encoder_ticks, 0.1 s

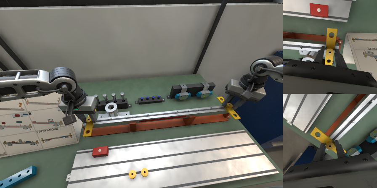R joints 72 82 -84 96 -94 78 -130, 387 -462 111, 0 0 -100, 58 81 0, 33. L joints 91 48 -106 115 -96 76 60, 388 179 112, 0 0 -100, 13 99 0, 33. Torso joints 461. Base. Head -7 46. Camera 120 -10 516, 69 -8 -72, -12 -99 0
2866,2981,1094,3144,982,2939,572,33,3079,2592,846,3354,958,2914,2732,33,461,0,0,2048,1969,2569

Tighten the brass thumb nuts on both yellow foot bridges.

2856,2980,1105,3143,982,2942,264,33,3079,2592,846,3354,958,2914,2731,33,461,0,0,2048,1969,2569
